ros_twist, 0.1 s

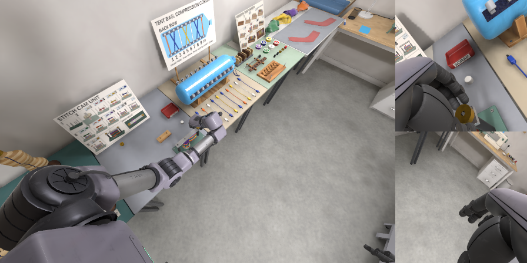R 455 -425 329, 0 0 -100, 100 0 0, 96, tips 15 -12 123, 26 105 124, 5 106 125, -16 106 122, -40 102 103. L 529 365 128, 1 0 -100, 8 -100 0, 27, tips 15 -26 124, 22 -68 125, 5 -68 125, -11 -40 66, -27 -38 59. Base. Head 45 62. Camera 205 45 916, 33 33 -88, 71 -71 0

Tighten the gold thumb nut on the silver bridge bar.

right_twist: {linear: {x: 0.000, y: 0.000, z: 0.000}, angular: {x: 0.00, y: 0.00, z: 0.00}}
right_gripper: {position: 0.096}
right_thumb: {thumb_x: 0.000, thumb_y: 0.000, thumb_z: 0.000}
right_index: {index_x: 0.000, index_y: 0.000, index_z: 0.000}
right_middle: {middle_x: 0.000, middle_y: 0.000, middle_z: 0.000}
right_ring: {ring_x: 0.000, ring_y: 0.000, ring_z: 0.000}
right_little: {little_x: 0.000, little_y: 0.000, little_z: 0.000}
left_twist: {linear: {x: 0.000, y: 0.000, z: 0.000}, angular: {x: 0.00, y: 0.00, z: 0.00}}
left_gripper: {position: 0.020}
left_thumb: {thumb_x: 0.000, thumb_y: -0.012, thumb_z: 0.000}
left_index: {index_x: -0.003, index_y: 0.026, index_z: 0.000}
left_middle: {middle_x: 0.000, middle_y: 0.016, middle_z: 0.000}
left_ring: {ring_x: 0.000, ring_y: 0.000, ring_z: 0.000}
left_little: {little_x: 0.000, little_y: 0.000, little_z: 0.000}
cmd_vel: {linear: {x: 0.000, y: 0.000}, angular: {z: 0.00}}
head: {pan: 0.00, tilt: 0.00}
